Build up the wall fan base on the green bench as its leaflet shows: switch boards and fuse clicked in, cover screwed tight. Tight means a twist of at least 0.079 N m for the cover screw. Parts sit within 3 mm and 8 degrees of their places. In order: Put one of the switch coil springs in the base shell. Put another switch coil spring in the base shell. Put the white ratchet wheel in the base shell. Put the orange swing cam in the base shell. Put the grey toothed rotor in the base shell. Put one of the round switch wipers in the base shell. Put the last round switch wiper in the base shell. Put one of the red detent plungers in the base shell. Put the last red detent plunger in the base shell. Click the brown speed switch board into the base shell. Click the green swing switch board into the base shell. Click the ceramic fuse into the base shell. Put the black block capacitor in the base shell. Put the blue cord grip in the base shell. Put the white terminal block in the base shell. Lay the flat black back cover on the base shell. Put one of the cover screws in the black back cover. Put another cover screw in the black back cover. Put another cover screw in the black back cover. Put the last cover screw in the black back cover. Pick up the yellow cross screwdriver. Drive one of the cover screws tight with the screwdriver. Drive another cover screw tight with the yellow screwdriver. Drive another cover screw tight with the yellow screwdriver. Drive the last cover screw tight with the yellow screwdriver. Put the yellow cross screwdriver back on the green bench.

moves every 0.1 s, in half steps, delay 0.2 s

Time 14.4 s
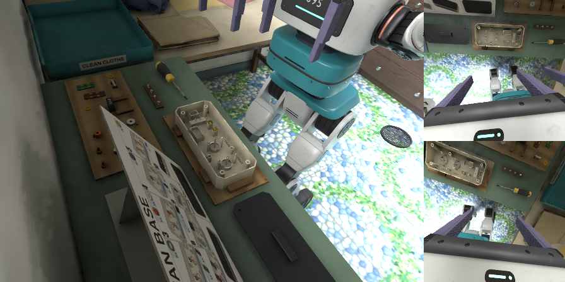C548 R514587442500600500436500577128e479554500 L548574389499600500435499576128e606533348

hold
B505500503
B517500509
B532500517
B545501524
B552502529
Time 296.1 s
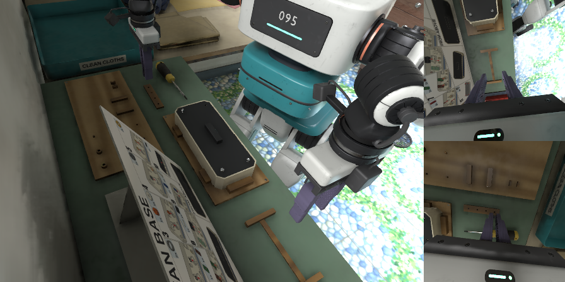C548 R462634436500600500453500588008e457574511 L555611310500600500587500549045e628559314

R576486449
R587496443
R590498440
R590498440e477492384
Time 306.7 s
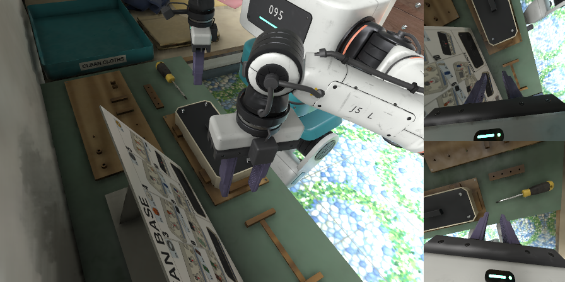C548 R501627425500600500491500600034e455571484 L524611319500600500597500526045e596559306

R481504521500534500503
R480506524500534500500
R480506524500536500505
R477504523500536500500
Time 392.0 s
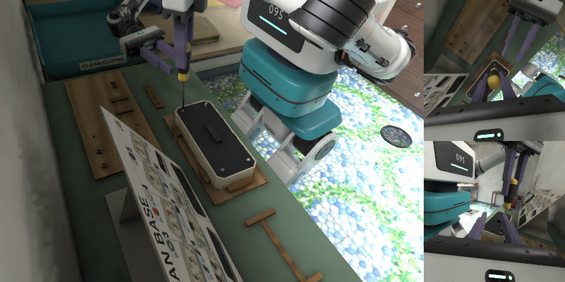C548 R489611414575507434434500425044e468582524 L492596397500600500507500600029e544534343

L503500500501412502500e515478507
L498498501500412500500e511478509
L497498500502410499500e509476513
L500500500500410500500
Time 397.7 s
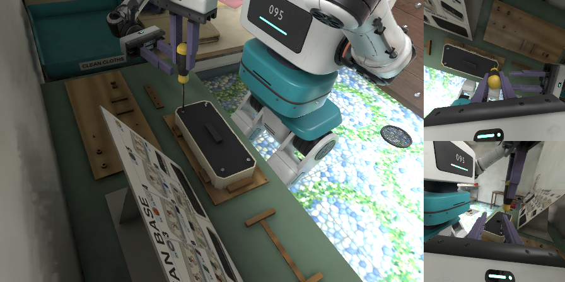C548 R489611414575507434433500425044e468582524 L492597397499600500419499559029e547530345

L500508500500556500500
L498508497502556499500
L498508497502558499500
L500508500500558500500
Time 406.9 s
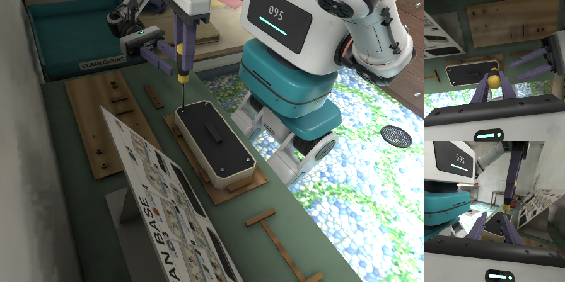C548 R489611414575507434434500425044e468583524 L492597397499600500452499588029e548526347

L498508497502552499500
L500508500500554500500
L500508500500554500500
L500508500500554500500
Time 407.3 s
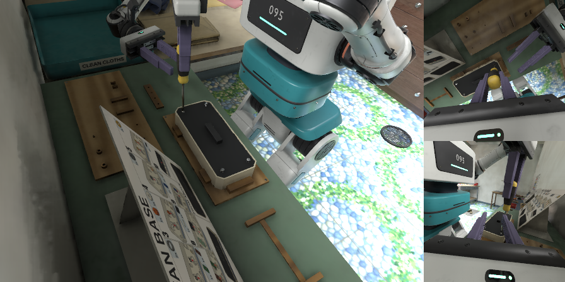C548 R489611414575507434434500425044e468583524 L492597397500600501487499599029e546530344

L500508500500554500500
L500508500500552500500
L500508500500552500500
L500508500500554500500
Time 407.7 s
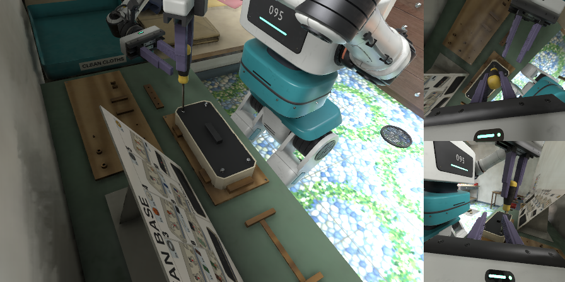C548 R489611414575507434434500425044e468583524 L493597397500600501528499596029e545534343

L500508500500554500500
L500508500500554500500
L500508500500552500500
L500508500500552500500
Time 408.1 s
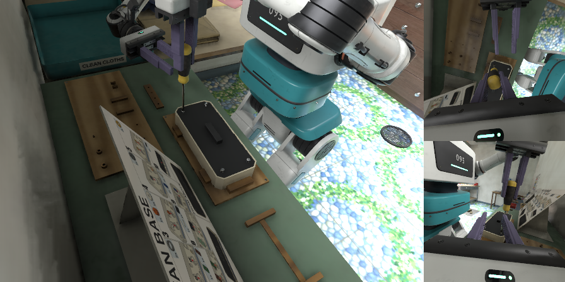C548 R489611414575507434434500425044e468583524 L493597397500600500563500578029e543538342

L498508501499554498500
L498508501499554498500
L499508498502554499500
L499508498502554499500
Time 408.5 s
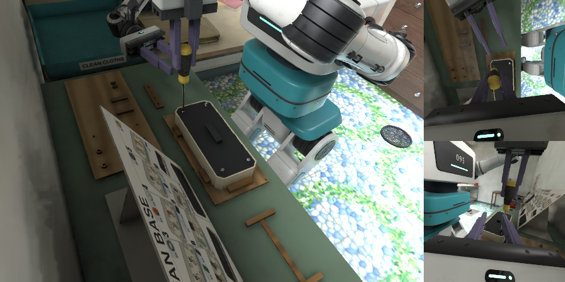C548 R489611414575507434434500425044e468583524 L493597397500600500588500547029e542541341

L500508500500552500500
L500508500500552500500
L502508499500554500500
L502508499500554500500
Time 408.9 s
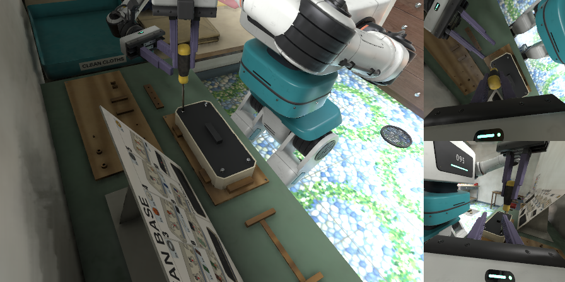C548 R489611414575507434434500425044e468583524 L493597396501600500600499509029e540544341

L502508499500554500500
L498508501499552498500
L498508501499552498500
L498508501499554498500
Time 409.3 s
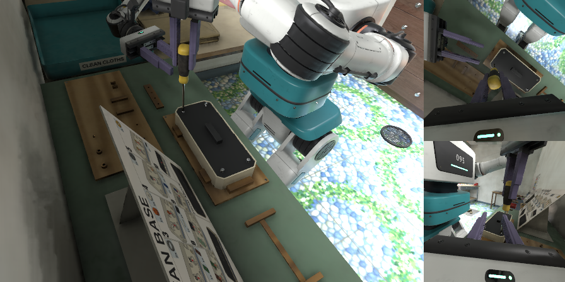C548 R489611414575507434434500425044e468583524 L493598396500600500595500469029e539547340

L499508498502554499500
L499508498502554499500
L500508500500554500500
L500508500500552500500
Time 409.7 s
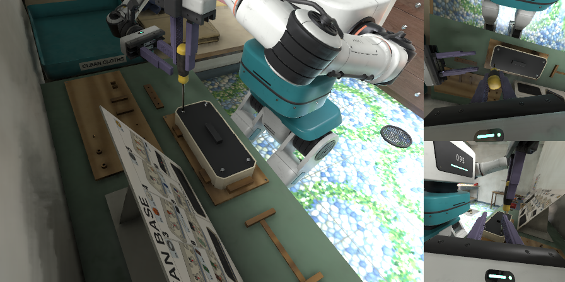C548 R489611414575507434434500425044e468583524 L492598396500600499576499434029e538550341

L502502499500538500500
L502498499500514500500
L502496499500498500500
L498496501499492498500
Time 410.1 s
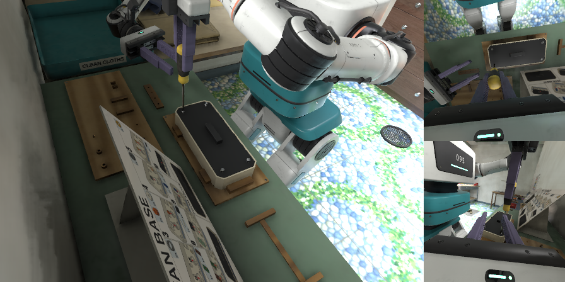C548 R489611414575507434434500425044e468583524 L492598396500600499547500412029e537552340

L498498501499492498500
L498498501
L500496500
L500494500
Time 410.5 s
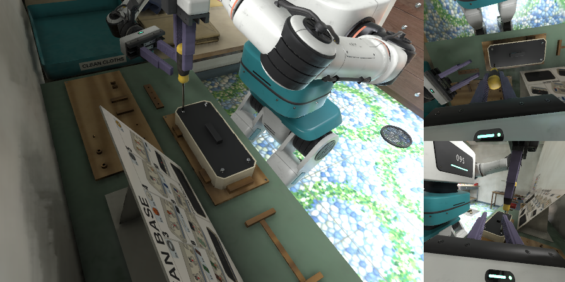C548 R489611414575507434434500425044e468583524 L492597396501600499551499414029e537552341

hold
L500498500
hold
hold
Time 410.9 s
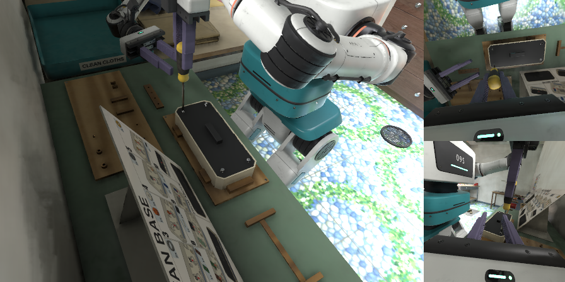C548 R489611414575507434434500425044e468583524 L492596396501600499551499414029e537551341

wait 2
Le503492498
hold
L500500500500480500500e513472498
L502500499501446502500e522452499
L502498499501424502500e520458501
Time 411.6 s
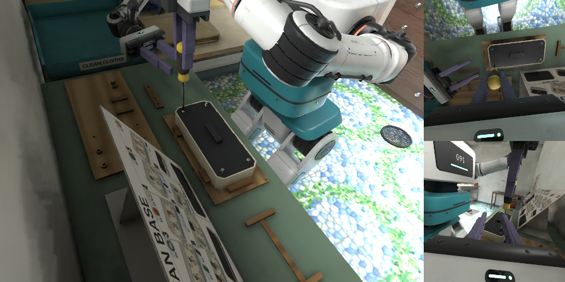C548 R489611414575507434433500425044e468582524 L492596396501600499551499414029e537550341

L500498500500418500500e511474505
L500498500500416500500e506480505
L500500500500416500500e508482504
L501500502500418500500e508482504
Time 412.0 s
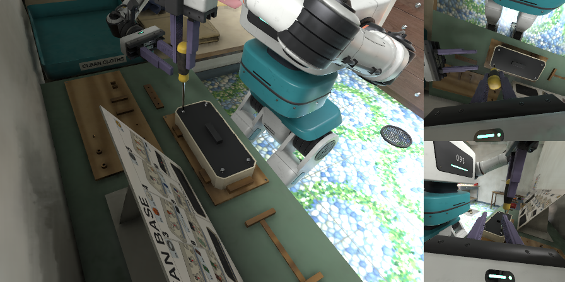C548 R489611414575507434434500425044e468583524 L493596396500600499587499450029e541542341

L500500500500418500500e508482504
L500500500500416500500e508482504
L500498500500416500500e508482504
L498498501500416500500e509480506
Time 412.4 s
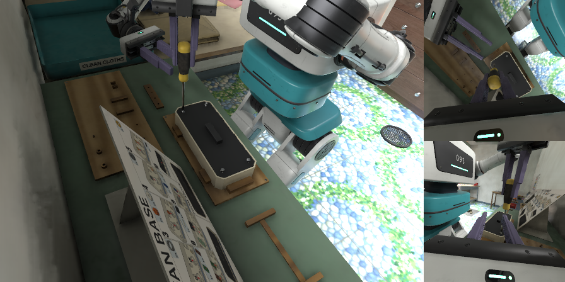C548 R489611414575507434434500425044e468583524 L493596396501600500599499512029e543538342

L500500500500418500500e510478508
L501500502500418500500
L500498500500416500500
L498498501500416500500
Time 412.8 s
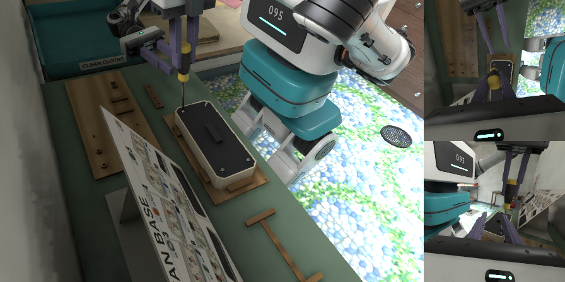C548 R489611414575507434434500425044e468583524 L493596397501600500573499569029e545533344

L500500500500416500500
L503500498501416502500
L504500499501418502500
L501500502500418500500
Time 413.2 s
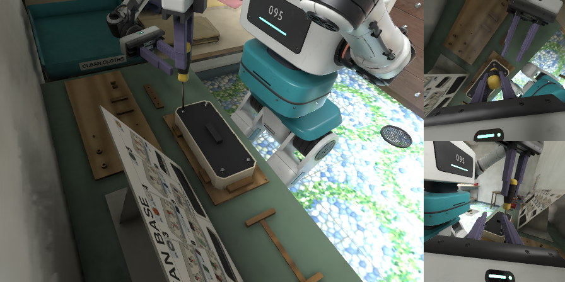C548 R489611414575507434434500425044e468583524 L492596397500600500509500600029e547529345

L497500500502416499500e510476518
L498500501500434500500
L500498500500470500500
L500498500500494500500
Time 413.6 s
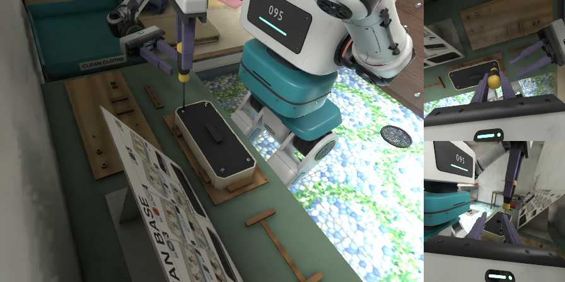C548 R489611414575507434434500425044e468583524 L492596397500600501455499589029e549525347

L499500498
hold
hold
hold
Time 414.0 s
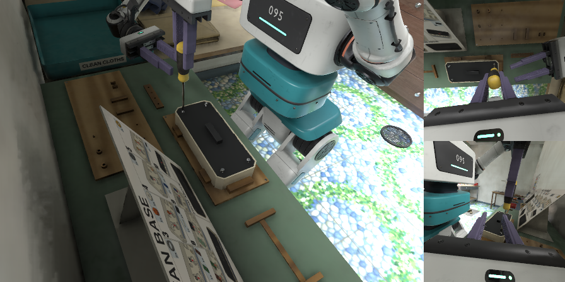C548 R489611414575507434434500425044e468583524 L492596397500600501443499582029e550524348

L500502500
L500504500
L500506500
L500506500
L500504500
L500504500
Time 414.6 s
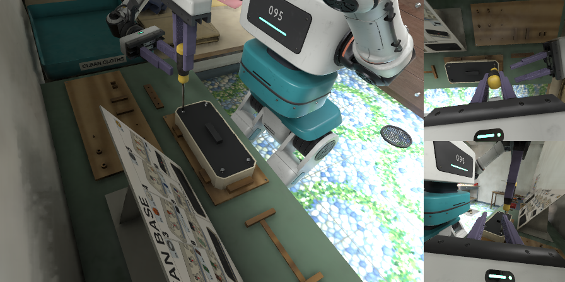C548 R489611414575507434434500425044e468583524 L492597397500600501443499582029e549525348

L498506501
hold
hold
L500504500
hold
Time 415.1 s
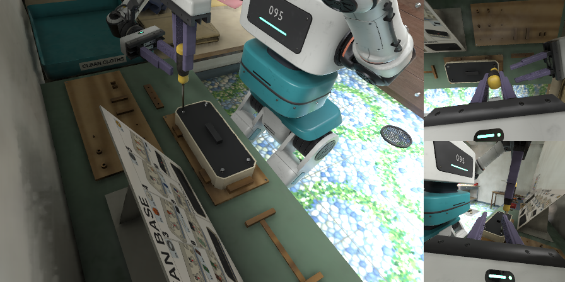C548 R489611414575507434434500425044e468583524 L492597397500600500443500582029e549525348

hold
L500506500
L500508500
hold
L500508500500504500500
L500508500500522500500
L500508500500542500500
L500506500500550500500
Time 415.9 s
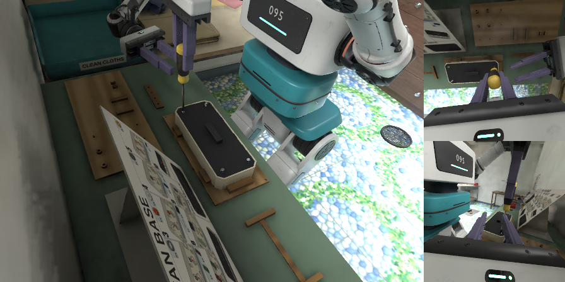C548 R489611414575507434434500425044e468583524 L492597397500600500446499584029e549525348

L500508500500552500500
L500508500500554500500
L499508498502554499500
L499508498502554499500
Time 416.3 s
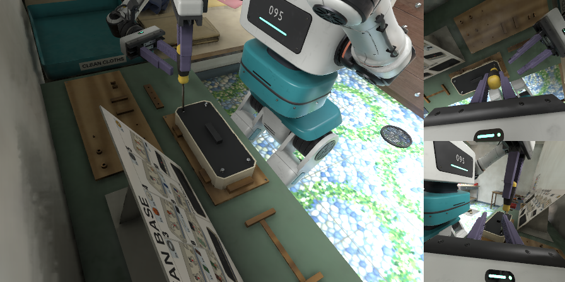C548 R489611414575507434434500425044e468583524 L492598397500600500480500598029e547528346

L500508500500552500500
L500500500500488500500
hold
hold
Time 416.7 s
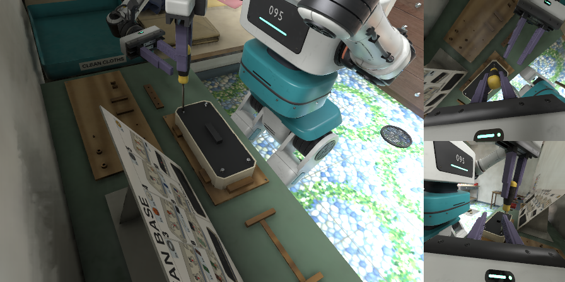C548 R489611414575507434434500425044e468583524 L492598397500600500505500600029e546532344

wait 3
L500504500
L500506500
L500508500
hold
L500510500
hold
hold
L500508500
hold
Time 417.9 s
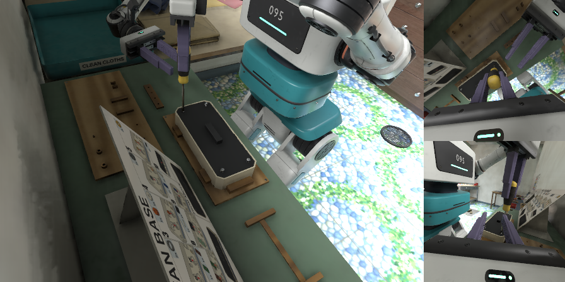C548 R489611414575507434434500425044e468583524 L492598397500600501500499600029e546532344

hold
L500508500500504500500
hold
L500508500500504500500
L500508500500506500500
L500508500500506500500
